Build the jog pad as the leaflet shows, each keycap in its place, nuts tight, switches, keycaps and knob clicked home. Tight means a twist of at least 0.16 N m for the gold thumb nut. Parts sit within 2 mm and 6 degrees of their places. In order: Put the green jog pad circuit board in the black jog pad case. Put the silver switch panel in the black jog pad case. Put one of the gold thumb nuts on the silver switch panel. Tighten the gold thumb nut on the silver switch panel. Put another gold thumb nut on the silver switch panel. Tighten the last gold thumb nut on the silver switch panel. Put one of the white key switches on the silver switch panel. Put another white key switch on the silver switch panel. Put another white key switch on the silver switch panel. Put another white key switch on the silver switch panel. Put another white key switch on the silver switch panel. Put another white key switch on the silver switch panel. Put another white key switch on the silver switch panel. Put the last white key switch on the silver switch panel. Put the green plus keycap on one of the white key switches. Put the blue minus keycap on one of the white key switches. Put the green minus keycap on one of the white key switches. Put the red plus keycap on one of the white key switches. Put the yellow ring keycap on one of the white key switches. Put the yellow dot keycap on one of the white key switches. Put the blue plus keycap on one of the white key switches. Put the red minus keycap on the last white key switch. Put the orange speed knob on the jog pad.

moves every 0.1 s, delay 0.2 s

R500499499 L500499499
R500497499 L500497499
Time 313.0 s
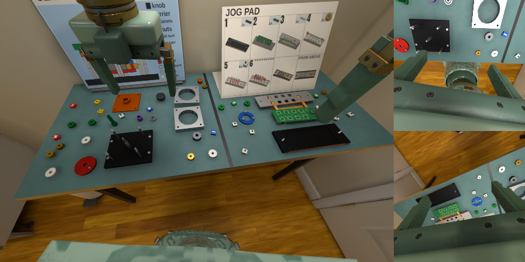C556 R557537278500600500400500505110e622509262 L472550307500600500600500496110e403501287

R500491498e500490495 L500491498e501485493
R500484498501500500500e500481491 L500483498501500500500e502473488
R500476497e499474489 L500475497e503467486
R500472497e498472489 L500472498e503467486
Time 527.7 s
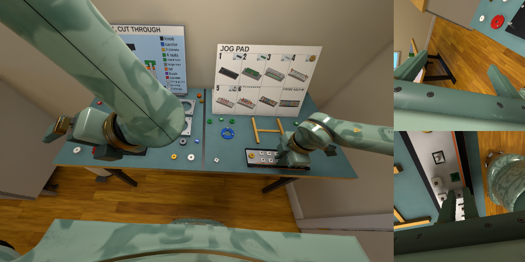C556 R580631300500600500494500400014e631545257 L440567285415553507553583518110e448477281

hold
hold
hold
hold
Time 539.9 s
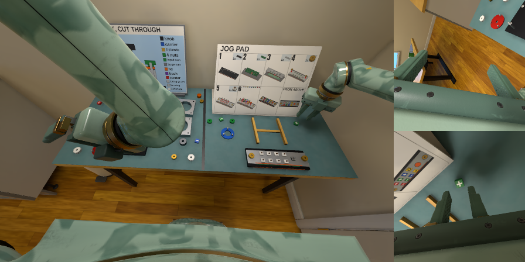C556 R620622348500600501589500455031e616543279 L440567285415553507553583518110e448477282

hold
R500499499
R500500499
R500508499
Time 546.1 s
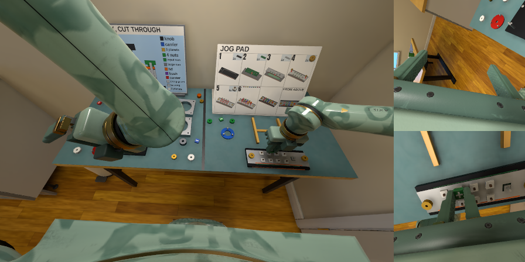C556 R574626309500600500600500494017e625540268 L440567285415553507553583518110e448477282

R500504498
R500503500
hold
hold
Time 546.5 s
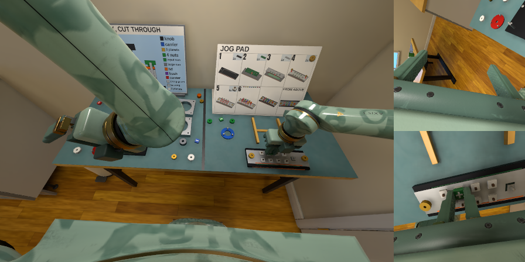C556 R573628308501600500600499494017e625541268 L440567285415553507553583518110e448477282

hold
R500503500
R500505500
R500506500
R499507500
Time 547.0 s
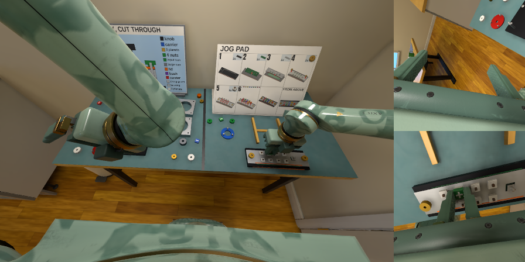C556 R573629308501600500600499494017e625542269 L440567285415553507553583518110e448477282

hold
hold
R500505499
R500502499
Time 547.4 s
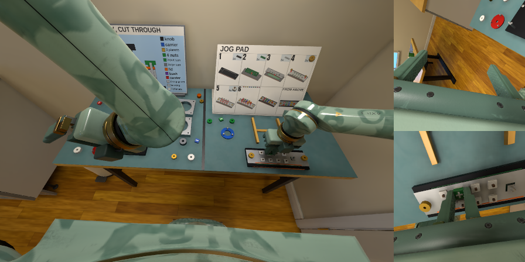C556 R573629309501600500600499494017e625542269 L440567285415553507553583518110e448477282

R499500499
R499498500
hold
hold
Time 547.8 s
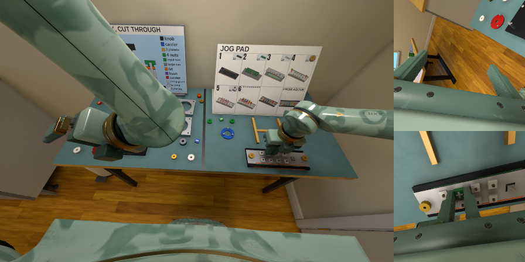C556 R573629308501600500600499494017e625542268 L440567285415553507553583518110e448477282

R499497500501500500510
R499497500500500500503
R500498499500500500500
hold
hold
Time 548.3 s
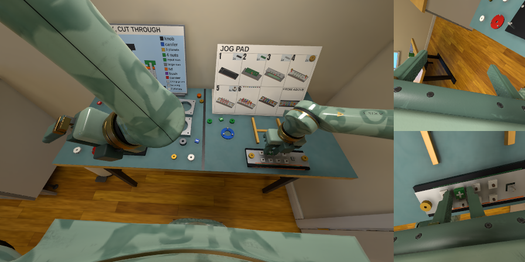C556 R573628308501600500600499494022e625541269 L440567285415553507553583518110e448477282

hold
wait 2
R500488500e502490499
R496477500
R480478504500502500500
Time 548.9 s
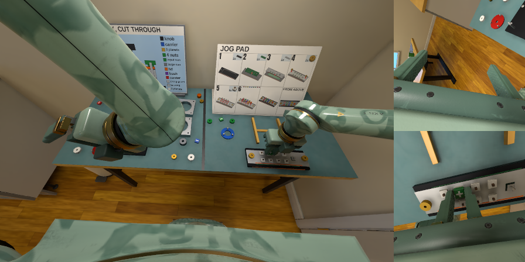C556 R573628308501600500600499494020e625541268 L440567285415553507553583518110e448477282

R462488508499504500500
R451495511499505500500
R446498513500506500500
R445499512500507500500
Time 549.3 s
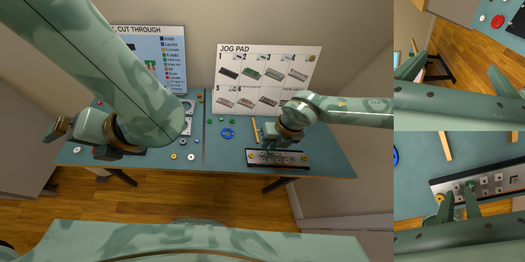C556 R565621310501600500600499492020e621538274 L440567285415553507553583518110e448477282

R446499512500506501500
R446499512500506501500
R446500513500506500500
R446500513501506500500
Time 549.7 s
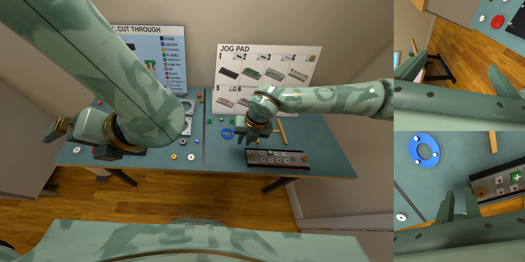C556 R543620315501600500598499482020e605541289 L440567285415553507553583518110e448476282

R446500512501506501500
R446500513501506501500
R448502513500506500500
R459504510500505500500
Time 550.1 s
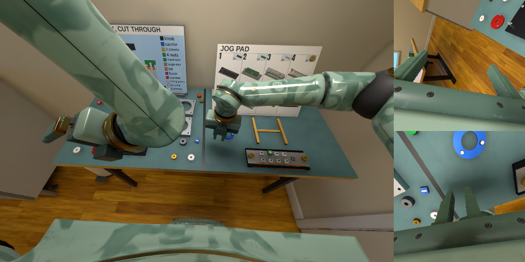C556 R520620321501600500596499474020e585544298 L440567285415553507553583518110e448476281

R472505507501503501500
R487503503
R496501501
hold
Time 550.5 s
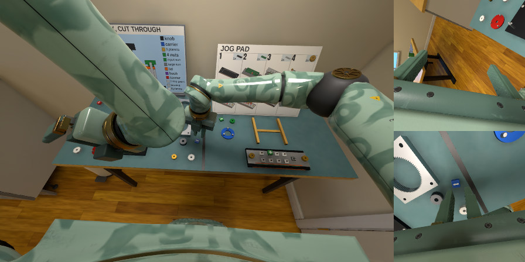C556 R502622325501600500594499467020e568547302 L440567285415553507553583518110e448476281

hold
R501509500500502500511
R501518500500503500500
R501522500500503500500
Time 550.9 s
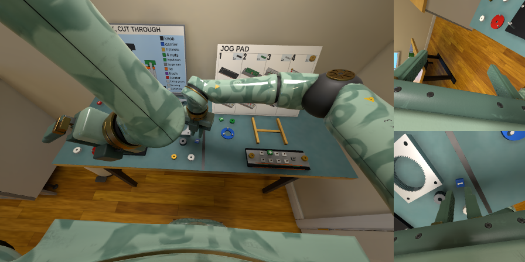C556 R501622326500600500594500466020e567548302 L440567285415553507553583518110e448476282

R501521499500502500500
R501518499
R500515500
R500508500
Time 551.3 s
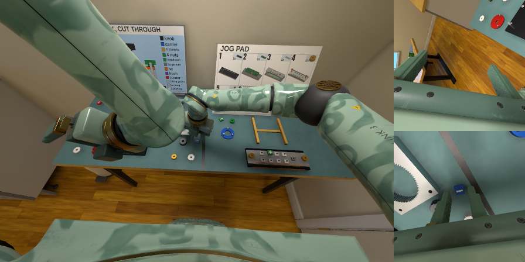C556 R501632325500600500593500463031e566553301 L440567285415553507553583518110e448476282

hold
hold
R500499500500500500469
hold
hold
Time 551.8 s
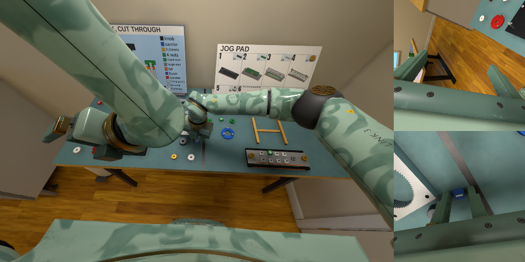C556 R501635325500600500593500463031e565556300 L440567285415553507553583518110e448476282

hold
R500498499
R500489499
R502479499
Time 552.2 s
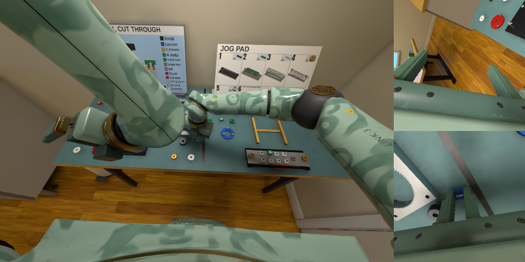C556 R501634325500600500593500463017e565556300 L440567285415553507553583518110e448476282

R512471497500498500500
R524469493500496500500
R537476489500495500500
R547486486500494500500
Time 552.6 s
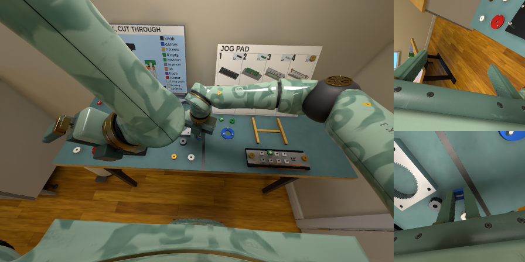C556 R504625325500600501594500465017e569551301 L440567285415553507553583518110e448477282

R552495485499494499500e548487487
R553498485499494499500
R553500484499494499500
R553500484499494500500
